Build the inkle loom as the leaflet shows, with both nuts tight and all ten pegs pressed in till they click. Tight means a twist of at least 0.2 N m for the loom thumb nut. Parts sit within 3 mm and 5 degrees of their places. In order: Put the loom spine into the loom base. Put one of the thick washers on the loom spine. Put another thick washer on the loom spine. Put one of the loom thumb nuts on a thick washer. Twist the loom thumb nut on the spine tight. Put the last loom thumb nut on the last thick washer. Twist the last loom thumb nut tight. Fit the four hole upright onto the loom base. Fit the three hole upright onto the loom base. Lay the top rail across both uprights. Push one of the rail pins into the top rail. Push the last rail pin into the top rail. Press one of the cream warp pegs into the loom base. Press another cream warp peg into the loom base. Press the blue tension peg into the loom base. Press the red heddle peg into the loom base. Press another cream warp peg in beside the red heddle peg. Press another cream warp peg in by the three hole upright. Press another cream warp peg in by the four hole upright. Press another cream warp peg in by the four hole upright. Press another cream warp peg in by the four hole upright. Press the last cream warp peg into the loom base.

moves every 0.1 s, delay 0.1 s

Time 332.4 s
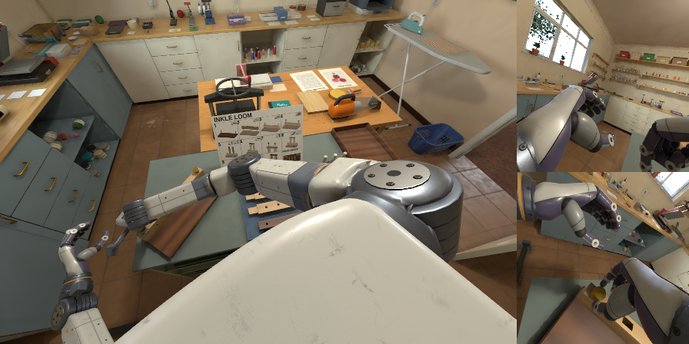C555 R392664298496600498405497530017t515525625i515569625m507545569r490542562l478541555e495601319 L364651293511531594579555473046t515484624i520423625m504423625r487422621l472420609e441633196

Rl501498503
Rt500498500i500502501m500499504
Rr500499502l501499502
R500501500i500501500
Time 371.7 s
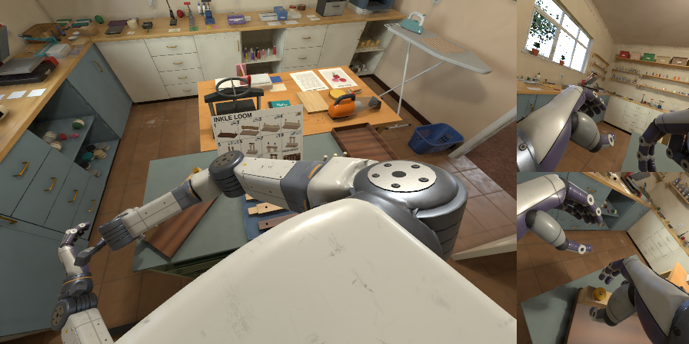C555 R392662296499600499426499568054t515512624i524581625m506581625r490540566l478539559e485594314 L364650293511531594579555473046t515484624i520423625m504423625r487422621l472420609e441633195

R510480506500501501500
R525486512499504501500
R543497520498507502500
R557505525498508503500e549510535
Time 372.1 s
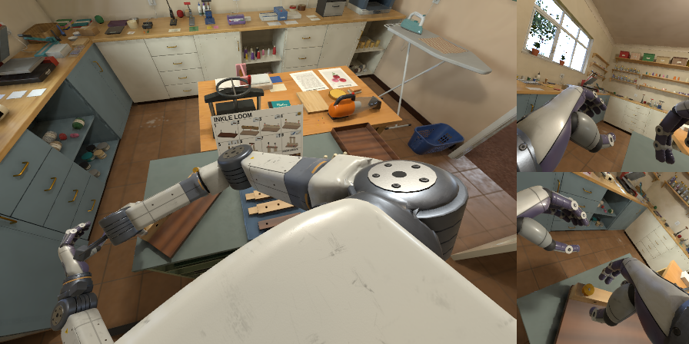C555 R399655300498600499429499570054t515512624i524581625m506581625r490540566l479540559e490594320 L364650293511531594579555473046t515484624i520423625m504423625r487422621l472420609e441633195

R562508526498509503500e554509533
R563509526498509503500e557508529
R563510524498509502500e559507524
R562509524498509502500e560504520
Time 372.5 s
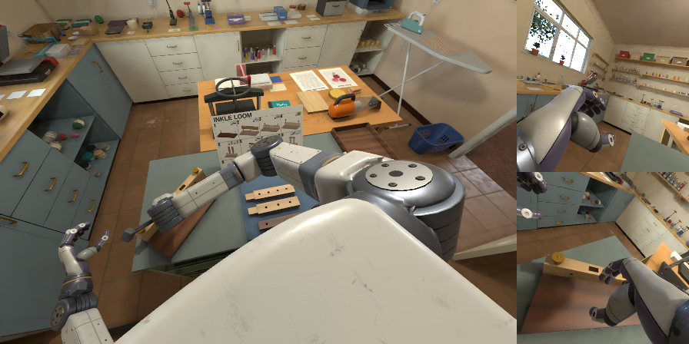C555 R422657310492600497438498578054t515512624i524581625m506581625r490540566l479540559e510598333 L364650293511531594579555473046t515484624i520423625m504423625r487422621l472420609e440633195

R563509523498509503500e562501517
R562508524498509503500e563498513
R562508524498509503500e563495510
R561508524497509503500e562491506
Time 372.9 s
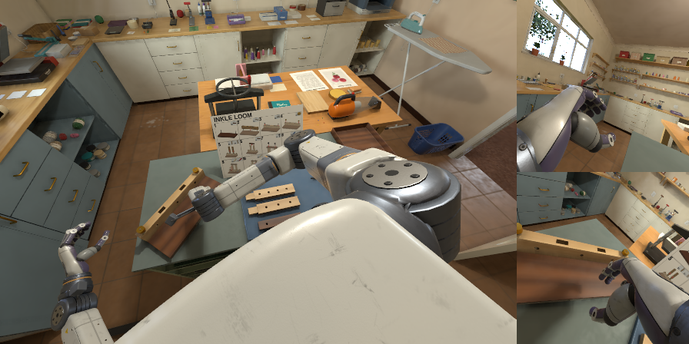C555 R447661320487599495448497586054t515512624i524581625m506581625r490540566l479540559e535599340 L364650293511531594579555473046t515484624i520423625m504423625r487422621l472420609e441633195

R560510523497509503500e562488502
R561510524498509502500e561484499
R560510525498509503500e559481496
R560509525498509503500e557477494
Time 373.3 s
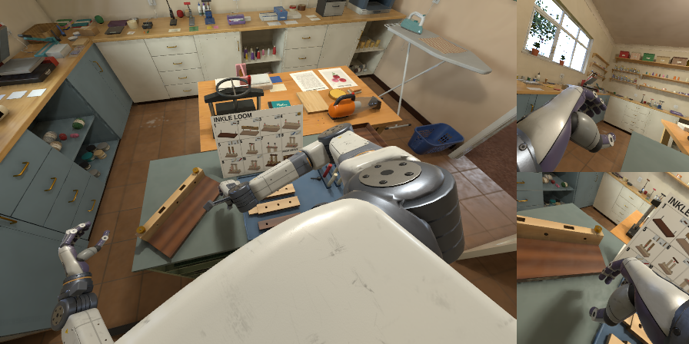C555 R471664330483598494460498591054t515512624i524581625m506581625r490540566l479540559e561595342 L364651293511531594579555473046t515484624i520423625m504423625r487422621l472420609e441633195

R561509525498509503500e555474491
R562509524498509503500e551472488
R562509523498509503500e547470487
R553507520498508502500
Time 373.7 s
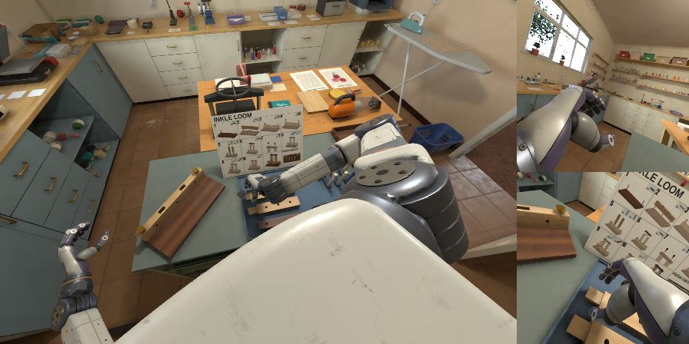C555 R496668340477597494472499596054t515512624i524581625m506581625r490540566l479540559e583584338 L364650293511531594579555473046t515484624i520423625m504423625r487422621l472420609e440633195

R540505515499506502500
R523503509
R509501504
R501500502500501500500
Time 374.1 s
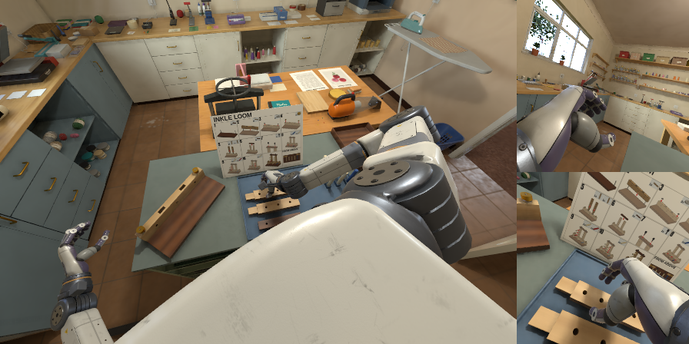C555 R510669345474597494478500598054t515512624i524581625m506581625r490540566l479540559e594576334 L364650293511531594579555473046t515484624i520423625m504423625r487422621l472420609e440633195

hold
hold
R500504499
R500509499
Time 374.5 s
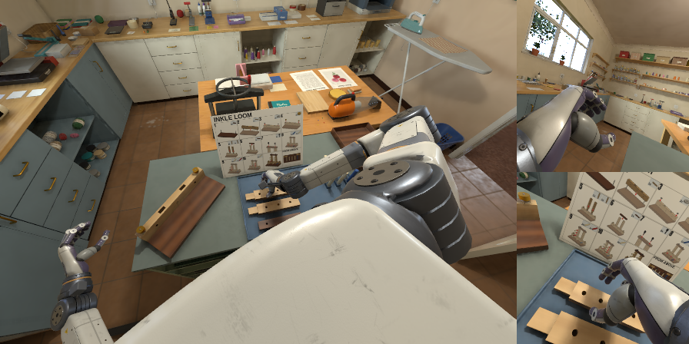C555 R510669345474597494479500598054t515512624i524581625m506581625r490540566l479540559e595575334 L364650293511531594579555473046t515484624i520423625m504423625r487422621l472420609e441633195

R500516500
R500520501
R500520500
R500517500
